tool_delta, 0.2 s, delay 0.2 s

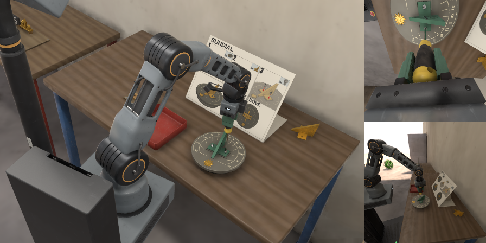R 196 928 1038, 0 100 1, 43 -1 90, 33. Base. Camera 1982, 2 67 74, 100 -3 0

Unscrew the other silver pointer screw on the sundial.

R499498501501500399468 B500500500
